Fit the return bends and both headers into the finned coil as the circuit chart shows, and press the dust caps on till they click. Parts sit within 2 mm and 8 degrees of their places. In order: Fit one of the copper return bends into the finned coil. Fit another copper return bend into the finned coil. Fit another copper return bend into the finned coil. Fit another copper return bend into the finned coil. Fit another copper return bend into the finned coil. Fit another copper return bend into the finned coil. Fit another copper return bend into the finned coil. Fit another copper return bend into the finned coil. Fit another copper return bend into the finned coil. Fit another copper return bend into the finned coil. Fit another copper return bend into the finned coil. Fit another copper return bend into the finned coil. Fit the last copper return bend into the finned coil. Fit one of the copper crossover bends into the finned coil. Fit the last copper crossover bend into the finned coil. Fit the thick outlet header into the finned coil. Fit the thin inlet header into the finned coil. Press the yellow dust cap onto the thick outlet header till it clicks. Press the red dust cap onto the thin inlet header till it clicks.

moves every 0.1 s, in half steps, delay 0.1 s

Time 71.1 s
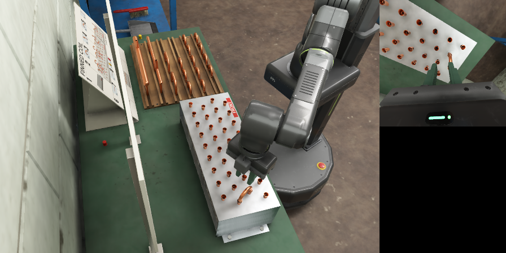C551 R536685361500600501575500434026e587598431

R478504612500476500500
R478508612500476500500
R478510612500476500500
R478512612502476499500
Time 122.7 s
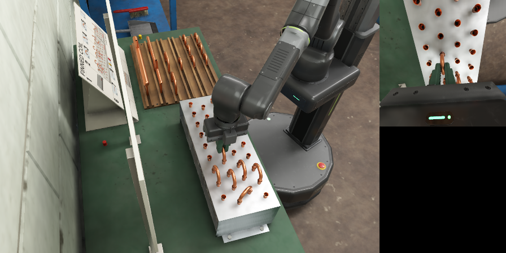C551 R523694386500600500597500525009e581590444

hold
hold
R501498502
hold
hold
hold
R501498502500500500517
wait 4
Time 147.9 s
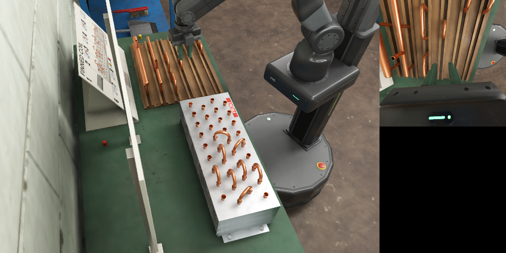C551 R494703503501600499592499539026e563581494

R477544585501522502500
R483550561501516502500
R494546532
R501532508
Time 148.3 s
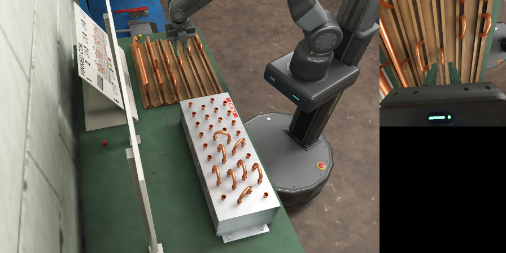C551 R490713519501600500597500526026e553587502

R502514499501500502500
hold
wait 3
R504498499
R503498497
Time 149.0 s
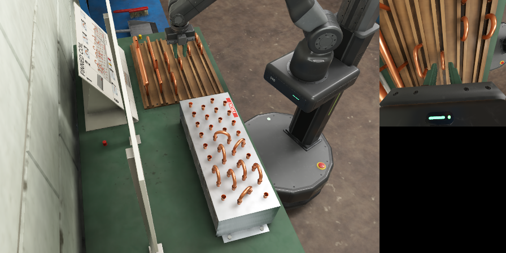C551 R490716519500600500597500526026e550589503

R503498497
hold
hold
R502508499
R502518499
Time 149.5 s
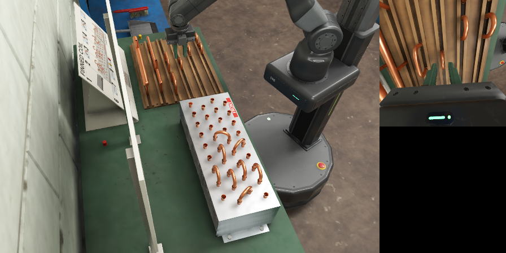C551 R490716519500600500597500526026e550589502

R502524499
R504522501500500500474
R504516501
R502508499
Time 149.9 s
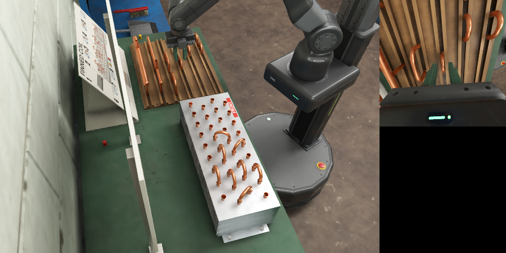C551 R490721519500600500597500526026e547592503

hold
hold
hold
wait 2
R504478499
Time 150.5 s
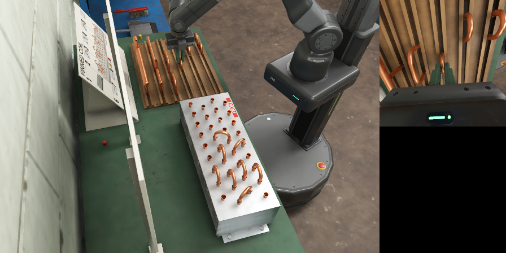C551 R490722519500600500597500526009e547592502

R504458494
R507440476
R511434452501500497500
R516442424
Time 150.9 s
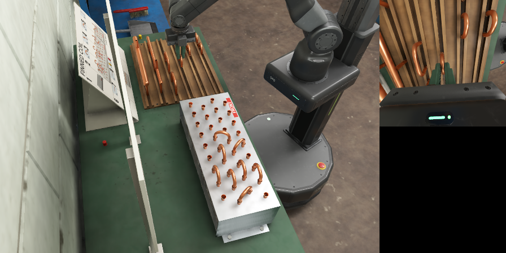C551 R490715517500600500597500526009e552588501

R520454406
R523460396
R524462394499500498500
R524466394
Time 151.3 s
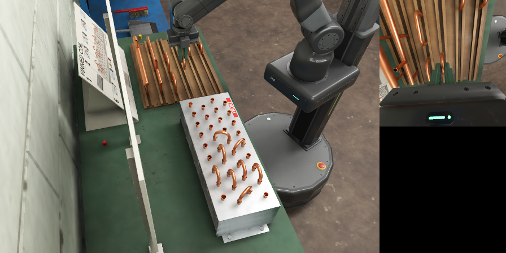C551 R494703495501600501597499526009e563581490

R524470394
R523470392499500498500
R523470392
R521470393
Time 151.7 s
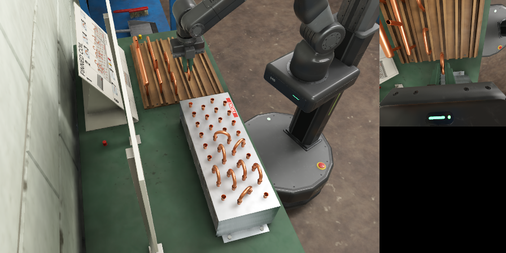C551 R499696472502600501597497526009e569579481

R522470395
R522470395
R521470393
R521472393
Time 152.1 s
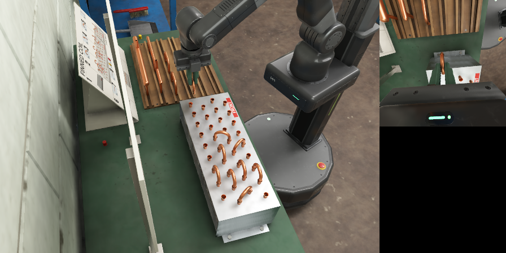C551 R503690449502600501597497526009e574579473

R520472393
R517474392
R516478390498500501500
R516480390499500503500
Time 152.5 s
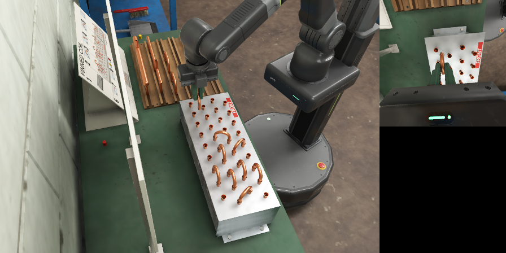C551 R507685425502600501597497526009e576581463

R518484394499500503500
R516498407499500503500
R512514426
R508528457498500501500
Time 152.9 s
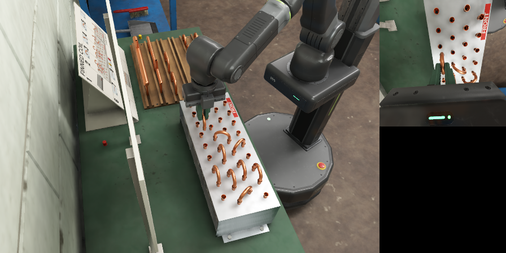C551 R510683405501600501597499526009e577585455

R503534484
R502524499498500501500
hold
hold
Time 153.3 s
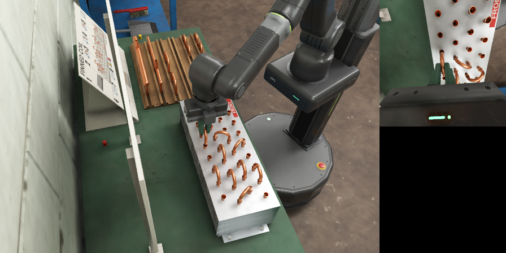C551 R511689399501600501597499526009e575588451

hold
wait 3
R499498504
hold
hold
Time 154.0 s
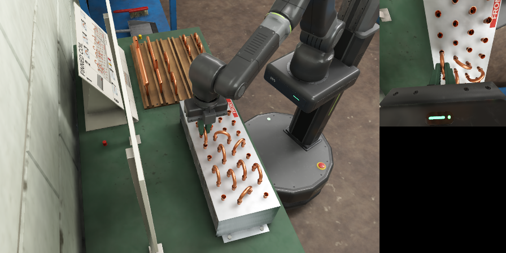C551 R510689400500600500597500526009e575588451

hold
R501502502
R501506502
R501508502
R501508502
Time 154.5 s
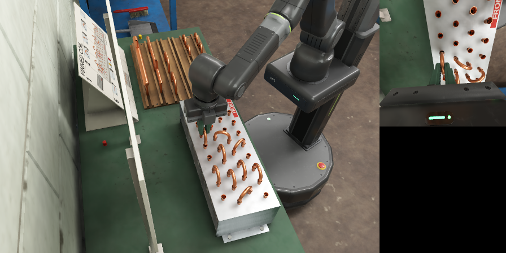C551 R510690400500600500597500526009e575588450

R501510502
R503510501
R503510501
R501510502
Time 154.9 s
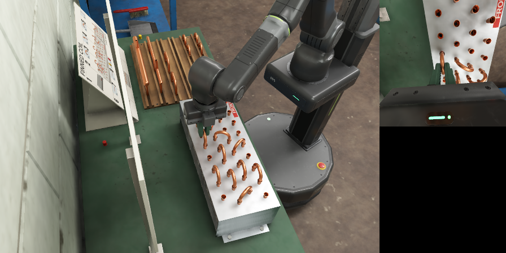C551 R510692400500600500597500526009e574589450

R501508502
hold
hold
R501498502
hold
